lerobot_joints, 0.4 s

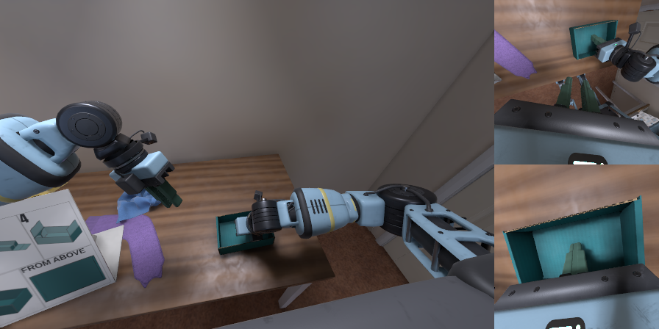R joints 84 31 -93 112 42 -70 86, 442 -57 17, 32 19 -93, 7 -98 -18, 0. L joints 104 43 -72 110 106 -89 48, 424 124 260, -16 -35 -92, -32 -87 38, 18. Torso joints 448. Base. Camera 170 -13 587, 73 -12 -68, -17 -99 0
{"right_j1.pos": 83.7, "right_j2.pos": 30.5, "right_j3.pos": -93.3, "right_j4.pos": 111.6, "right_j5.pos": 42.4, "right_j6.pos": -70.4, "right_j7.pos": 85.9, "right_grip.pos": 0, "left_j1.pos": 103.9, "left_j2.pos": 42.9, "left_j3.pos": -71.8, "left_j4.pos": 110.4, "left_j5.pos": 105.8, "left_j6.pos": -88.6, "left_j7.pos": 47.8, "left_grip.pos": 17, "t1.pos": 447.6, "forward.pos": 0.0, "left.pos": 0.0, "turn_left.pos": 0.0}

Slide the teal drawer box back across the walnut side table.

{"right_j1.pos": 86.4, "right_j2.pos": 27.4, "right_j3.pos": -92.2, "right_j4.pos": 98.1, "right_j5.pos": 49.1, "right_j6.pos": -64.4, "right_j7.pos": 76.5, "right_grip.pos": 0, "left_j1.pos": 107.5, "left_j2.pos": 49.2, "left_j3.pos": -67.3, "left_j4.pos": 101.2, "left_j5.pos": 115.1, "left_j6.pos": -101.8, "left_j7.pos": 26.3, "left_grip.pos": 24, "t1.pos": 446.3, "forward.pos": 0.2, "left.pos": -0.1, "turn_left.pos": 0.0}
